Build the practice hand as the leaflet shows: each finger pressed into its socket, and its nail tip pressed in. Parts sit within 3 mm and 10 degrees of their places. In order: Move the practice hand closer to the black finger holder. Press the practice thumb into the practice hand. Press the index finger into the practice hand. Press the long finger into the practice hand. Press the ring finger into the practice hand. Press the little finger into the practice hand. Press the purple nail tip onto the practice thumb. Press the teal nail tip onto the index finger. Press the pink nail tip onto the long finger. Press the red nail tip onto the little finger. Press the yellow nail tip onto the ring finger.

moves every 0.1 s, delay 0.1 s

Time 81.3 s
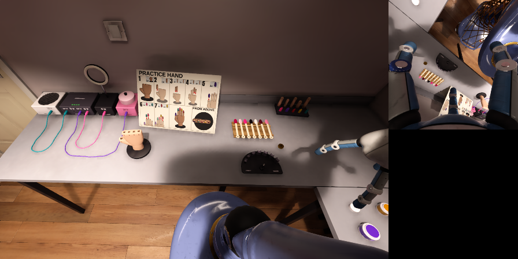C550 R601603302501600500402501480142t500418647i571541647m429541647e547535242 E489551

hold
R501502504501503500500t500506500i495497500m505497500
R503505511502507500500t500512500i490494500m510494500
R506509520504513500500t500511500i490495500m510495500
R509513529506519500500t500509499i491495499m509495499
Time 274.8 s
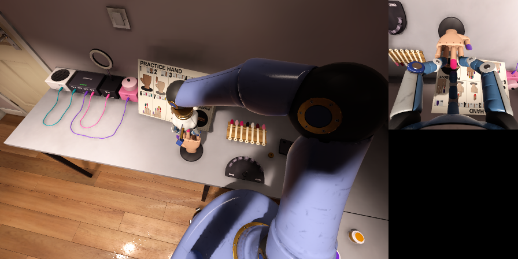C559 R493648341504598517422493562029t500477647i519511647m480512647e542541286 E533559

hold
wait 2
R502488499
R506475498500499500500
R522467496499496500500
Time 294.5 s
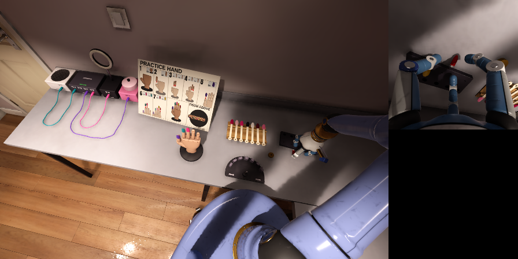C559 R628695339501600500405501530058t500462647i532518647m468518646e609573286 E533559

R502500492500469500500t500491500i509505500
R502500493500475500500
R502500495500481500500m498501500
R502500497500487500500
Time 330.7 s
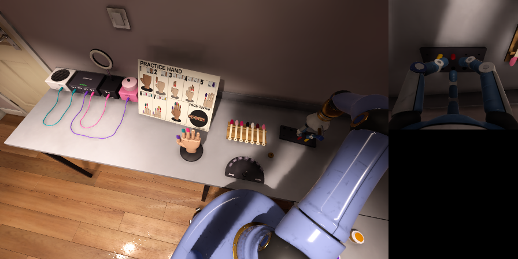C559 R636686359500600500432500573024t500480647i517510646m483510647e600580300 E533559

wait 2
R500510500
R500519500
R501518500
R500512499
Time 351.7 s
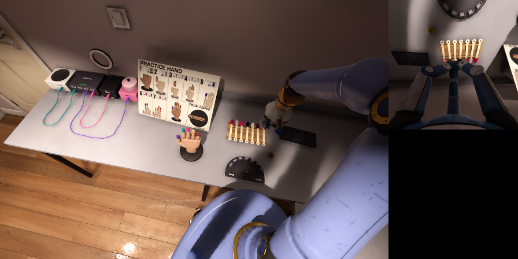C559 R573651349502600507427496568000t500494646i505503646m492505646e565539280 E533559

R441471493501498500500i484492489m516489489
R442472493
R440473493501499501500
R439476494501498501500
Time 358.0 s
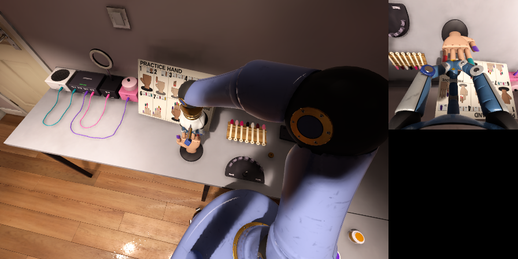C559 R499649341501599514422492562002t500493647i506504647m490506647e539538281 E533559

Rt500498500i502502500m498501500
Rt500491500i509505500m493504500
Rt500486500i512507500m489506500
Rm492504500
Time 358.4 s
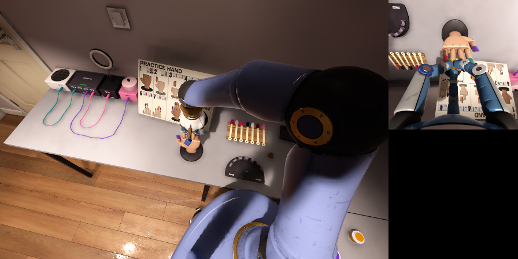C559 R499649341501599514422492562008t500489646i509506647m488508646e539538281 E533559

Rm496501500
hold
Ri501500500
hold
R500499500
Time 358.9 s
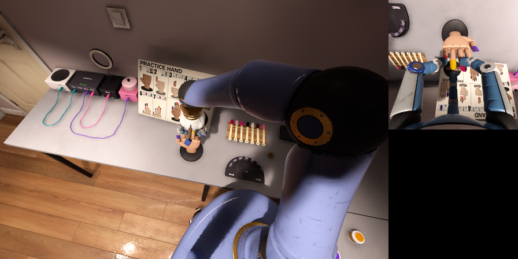C559 R499649341501599514422492562029t500478646i519511646m480511646e539538281 E533559

hold
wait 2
R500490499
R500479498t500496500i503502500m497502500
R499471493t500490500i508505500m492505500
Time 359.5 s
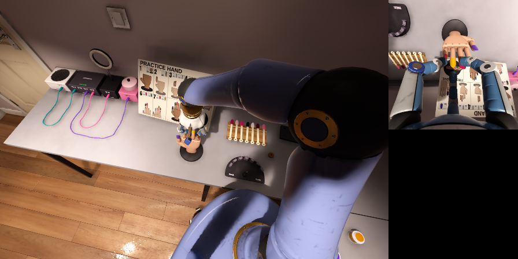C559 R498646340501599514422492562029t500478646i519511646m480511646e539538280 E533559

R498468488t500486500i512507500m488507500
R497470486t500484500i515508500m486508500
R498476487t500483500i516509500m485509500
R499484492t500487500i512507500m488507500
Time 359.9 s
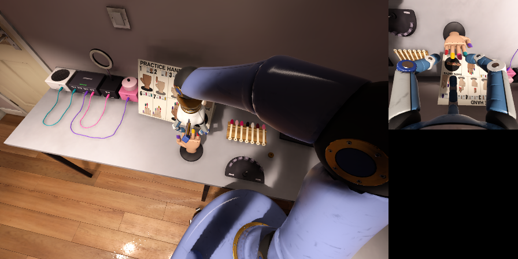C559 R498633335501599514422492562062t500460646i533519647m467519647e541533271 E533559

R499491495
R499496498
hold
hold
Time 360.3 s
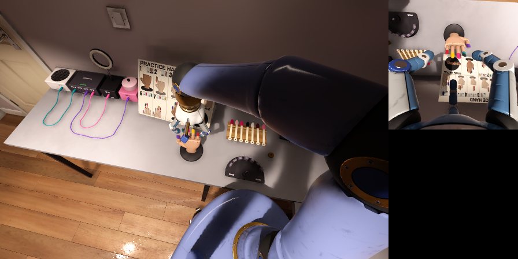C559 R497630333501599514422492562083t500450646i542524646m457525646e542532266 E533559

hold
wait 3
R511502501500501500500
R523505503501501499500
R539508506502501499500
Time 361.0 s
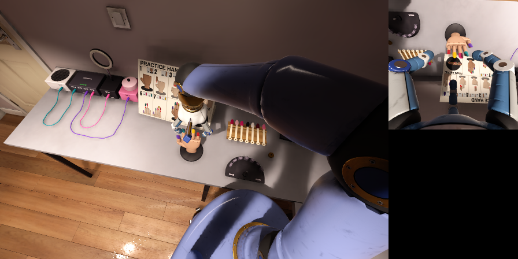C559 R502631334501599515422492562083t500450646i542525646m457525646e543531266 E533559

R551511507502501499500
R559513508502502499500
R561515509503502499500
R562518509503502498500
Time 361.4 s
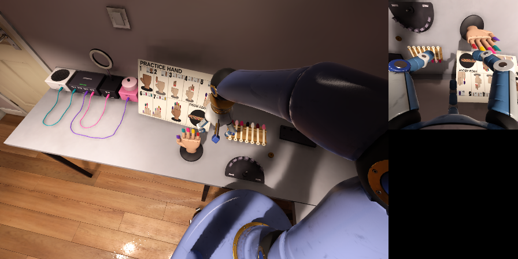C559 R523636338502598517423491563083t500450646i542525646m457525646e547530263 E533559

R562521508503502498500
R560523508503502499500
R559525508503502499500
R558528508503502498500
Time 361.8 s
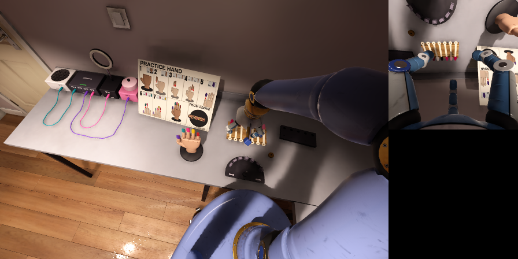C559 R550645342504598521425489565083t500450646i542525646m457525646e553531266 E533559

R558530509503502498500
R557530509504502498500
R555530507504502498500
R555530507503502499500
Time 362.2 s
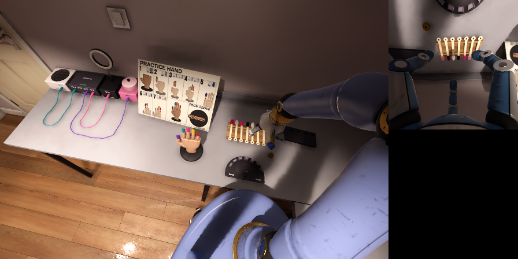C559 R575659346506596526426487566083t500450646i542525646m457525646e563536275 E533559

R556531509503502499500
R557531509504502498500
R556531508504502498500
R555530509503502499500
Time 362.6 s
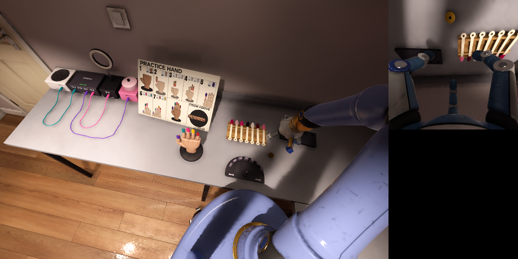C559 R600672350508595530428485568083t500450646i542525646m457525646e579546284 E533559

R555529511503502499500
R551528510504502499500
R545525508503502499500
R536520506503502499500
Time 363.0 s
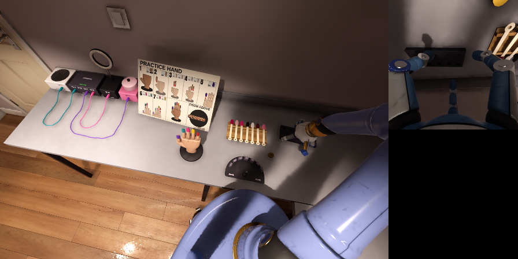C559 R623685354509594533430483569083t500450646i542525646m457525646e597560287 E533559

R527515504
R517510503
R509506502501500499500
R504502501
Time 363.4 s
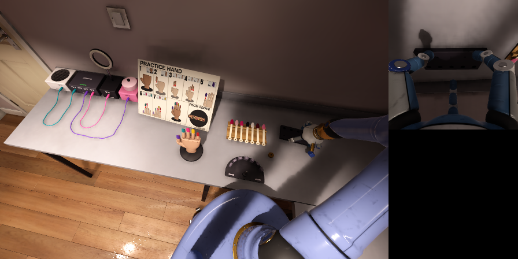C559 R634691356510593535431482570083t500450646i542525646m457525646e606570286 E533559

hold
R500500500
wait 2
R500507501
R500515501
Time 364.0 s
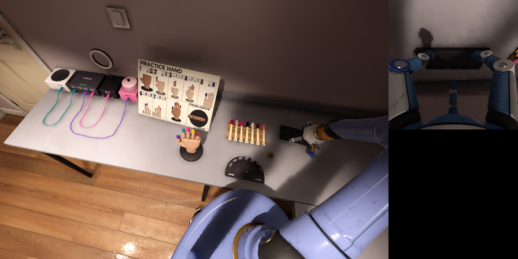C559 R635691356511593535430482570083t500450646i542525646m457525646e607570287 E533559

R501517502
R501515504
R501509508
R502503513
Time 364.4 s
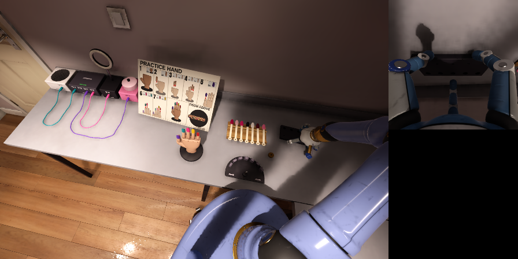C559 R635698357511593535431482570083t500450646i542525646m457525646e608576289 E533559

R503500518
R503500522
R503500523
R503500523t500502501
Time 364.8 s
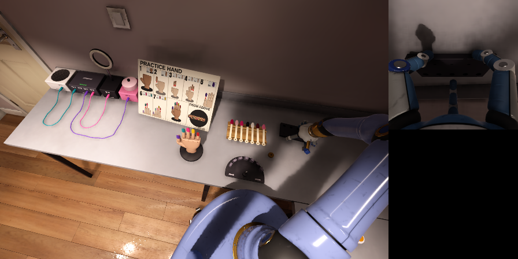C559 R636699365511593535430482570084t500449646i544524646m457525646e608580293 E533559

R504500522501499499500
R504500522i499502500
R504499523500499500500t500502500
R503500523500499500500t500502500
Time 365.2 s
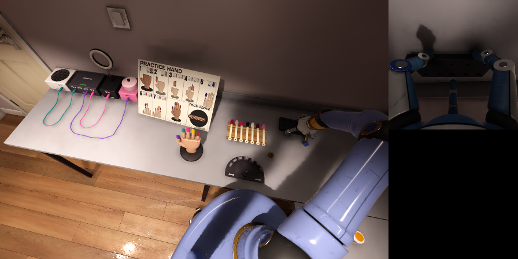C559 R637699374511593535430482569084t500450647i543524646m457525646e607586297 E533559

R502501522
R503500519i499501500
R503500515
R502500511
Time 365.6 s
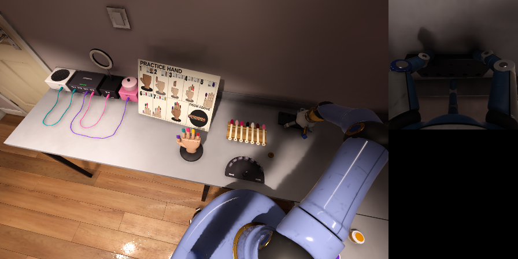C559 R639699384510593535429482568083t500451647i543525646m457525646e605593301 E533559

Rt500501499
R500500502i499500500
hold
Ri499499501
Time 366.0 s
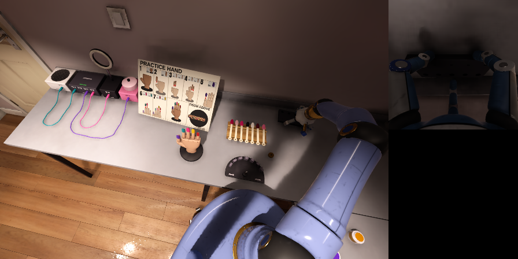C559 R639699387510593535429482568083t500451646i543525646m457525646e604596303 E533559

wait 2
R498496493t500500501
R495491485500499500500
R494484478498500501500t500499500i500500499
R494478474495500502500t500497499i503501499m498501500e497467490
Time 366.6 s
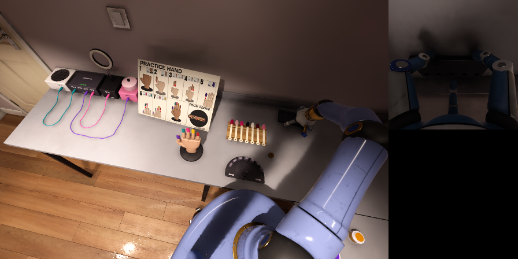C559 R638697383511593536429482568082t500451647i542525647m457525646e605591300 E533559

R493473471493500502500t500492499i508504499m493504500
R491469470491501503500t500487500i512507500m488507500
R492467469490501504500t500484500i514508500m486508500
R492467469490500504500t500483500i515509500m485509500
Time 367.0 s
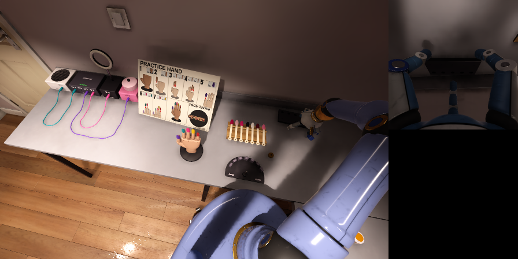C559 R635686371508596527430486570098t500443646i549528647m451528647e603576295 E533559

R491466469489500503500t500483500i515509500m485509500
R491466470489501503500t500490501i512507500m488507500
R491468472490501503500t500495501
R491470474491500504500t500495500
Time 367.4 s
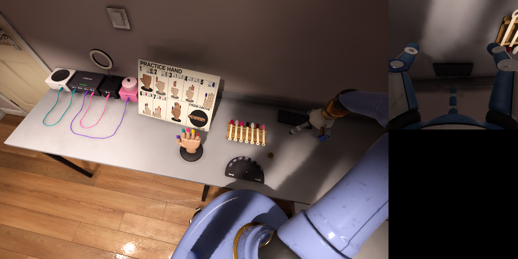C559 R631672357505599513431494572142t500422647i568540647m432540647e599563289 E533559

R493475479492500503500t500497499
R495481484493501502500
R496488489495501502500
R497493493497500502500
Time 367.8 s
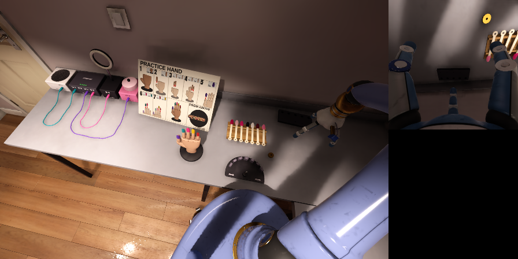C559 R628661347502600502432499573142t500418646i571541647m429541647e595556284 E533559

R499496496
R500498499499500500500
hold
hold
